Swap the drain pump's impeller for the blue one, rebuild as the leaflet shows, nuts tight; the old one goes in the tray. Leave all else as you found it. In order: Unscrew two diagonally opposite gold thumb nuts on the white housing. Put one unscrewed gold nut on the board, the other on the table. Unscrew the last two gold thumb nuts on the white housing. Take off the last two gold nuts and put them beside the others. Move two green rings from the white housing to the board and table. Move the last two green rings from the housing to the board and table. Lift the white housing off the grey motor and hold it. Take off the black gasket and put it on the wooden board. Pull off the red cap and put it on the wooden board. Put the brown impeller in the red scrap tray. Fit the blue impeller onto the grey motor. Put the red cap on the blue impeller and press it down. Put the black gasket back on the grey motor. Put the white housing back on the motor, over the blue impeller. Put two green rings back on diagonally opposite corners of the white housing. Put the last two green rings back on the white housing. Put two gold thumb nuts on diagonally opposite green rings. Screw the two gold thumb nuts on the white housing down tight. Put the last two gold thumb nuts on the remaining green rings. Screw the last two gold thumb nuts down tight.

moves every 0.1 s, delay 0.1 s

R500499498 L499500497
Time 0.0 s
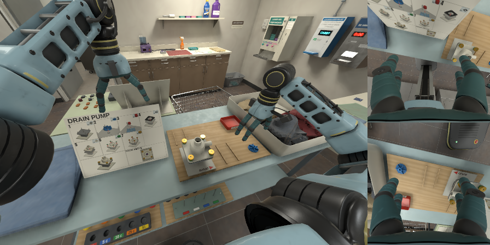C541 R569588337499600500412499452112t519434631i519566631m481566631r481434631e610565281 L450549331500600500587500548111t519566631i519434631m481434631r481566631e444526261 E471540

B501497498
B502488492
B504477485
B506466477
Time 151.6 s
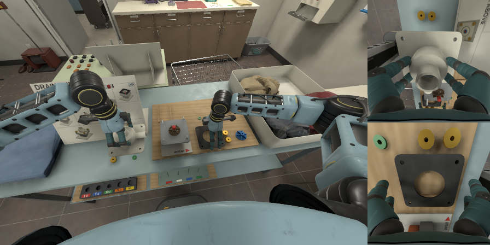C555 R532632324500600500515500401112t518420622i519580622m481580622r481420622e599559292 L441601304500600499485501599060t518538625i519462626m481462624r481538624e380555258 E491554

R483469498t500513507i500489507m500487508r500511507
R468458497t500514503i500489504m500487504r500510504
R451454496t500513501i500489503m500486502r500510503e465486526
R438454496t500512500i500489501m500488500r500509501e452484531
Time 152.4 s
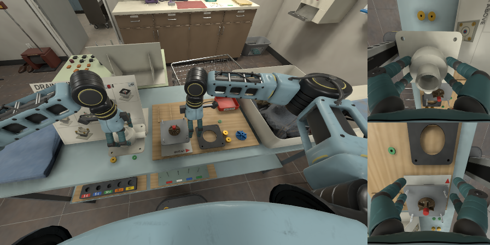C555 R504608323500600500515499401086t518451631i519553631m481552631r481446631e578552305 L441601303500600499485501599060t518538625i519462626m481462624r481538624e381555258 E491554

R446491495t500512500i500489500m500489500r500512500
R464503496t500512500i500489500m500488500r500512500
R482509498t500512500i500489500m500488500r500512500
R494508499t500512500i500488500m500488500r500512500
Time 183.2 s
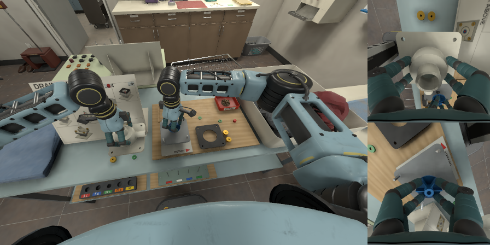C555 R487610321499600497464497407022t518481630i519519631m481519631r481483630e563552308 L441600303500600500485500599059t519538625i519462626m481462623r481538623e381554257 E491554

R501514499i498485494m498486495r498513495
R501516499i498485494m498486495r498513495
R501515499500499500500i498485494m498486495r498513495
R501510498i498485494m498486495r498513495
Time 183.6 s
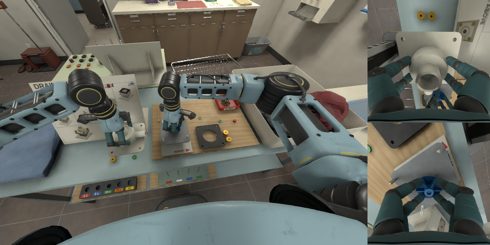C555 R487614322500600497464497407021t518481630i519519631m481519631r481483630e562554308 L441600303500600500485500599059t519538625i519462626m481462623r481538623e381554257 E491554

R501507499i498485494m498486495r498513495
R501503499i498485494m498486495r498513494
Ri498485494m498486495r498513494
Rt501510496i498484493m498485494r498514494
Rt501512495i498481492m498483493r498517493
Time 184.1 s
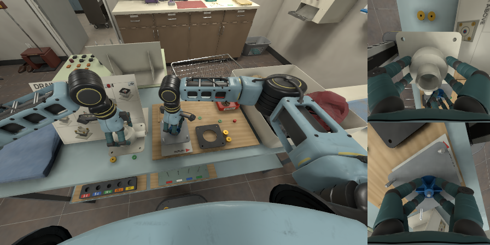C555 R487616322500600497464497407021t518481630i519519630m481518631r481483629e562556308 L441600304500600500485500599059t519538625i519462626m481462623r481538623e381554258 E491554

Rt501514495i498479491m498481492r498519492
Rt501511496i499483494m499484494r499515494
Rt500503499i500494498m500495498r500505498
Rt500499500i500501500m500501500r500499500
Rt500497500i500503500m500503500r500497500
Rt500495500i500505500m500505500r500495500
Rt500493501i500506500m500508500r500492501
Ri500505500m500508500r500491501
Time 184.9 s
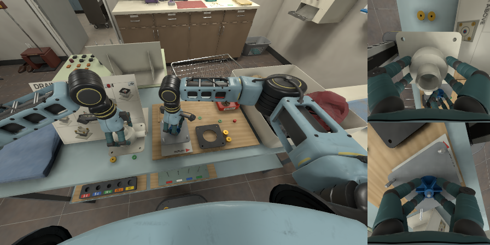C555 R487617321500600497464497407028t518478630i519522631m481521631r481480629e562556308 L441600304500600500485500599059t519538625i519462626m481462623r481538623e381554258 E491554

Rm500505501r500494502
Rm500501500
hold
R501498499m500499500
R501491499r500501500
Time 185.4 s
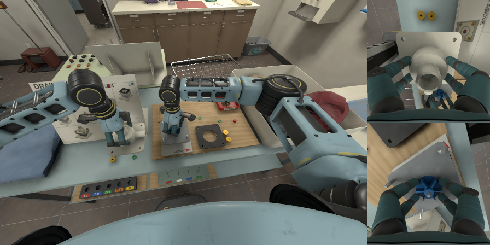C555 R487617321500600497464497407038t518473631i519527631m481528631r481472631e562556308 L441600303500600500485500599059t519538625i519462626m481462623r481538623e381554257 E491554

R504482500
R516475505500497500500
R532474510500493500500
R552479515500489500500 Li500529490m500529492
